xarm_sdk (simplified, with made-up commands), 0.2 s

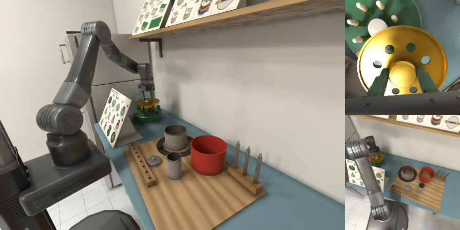R 622 199 182, 0 0 -100, 49 -87 0, 53. Base. Camera -14 -732 520, 63 67 -39, 72 -70 -4
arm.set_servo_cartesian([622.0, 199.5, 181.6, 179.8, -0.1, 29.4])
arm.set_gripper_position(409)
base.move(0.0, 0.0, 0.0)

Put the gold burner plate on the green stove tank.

arm.set_servo_cartesian([645.4, 245.8, 175.3, 179.9, -0.4, 29.5])
arm.set_gripper_position(340)
